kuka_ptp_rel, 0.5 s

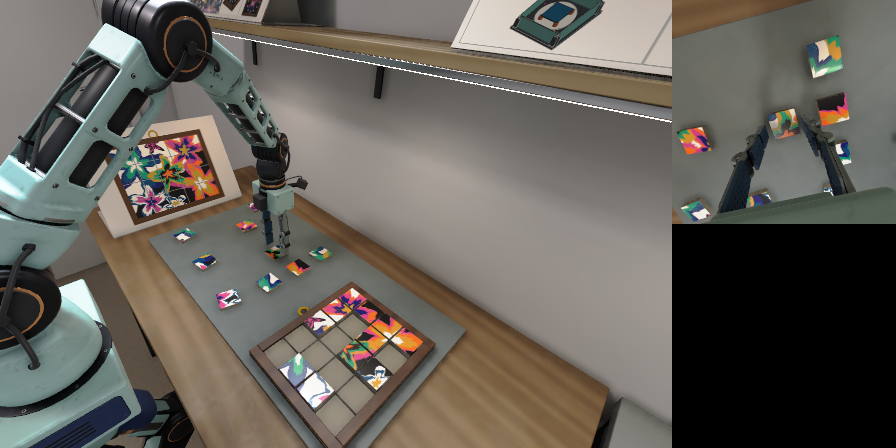R joints -1 39 21 101 -20 43 29, 513 149 51, 0 0 -100, 6 -100 0, 58. Torso joints 330. Base. Camera 127 -456 598, 59 58 -56, 73 -69 6

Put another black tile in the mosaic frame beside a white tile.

PTP_REL {A1 -0.70, A2 1.59, A3 -0.88, A4 0.38, A5 -0.65, A6 -2.02, A7 0.60}
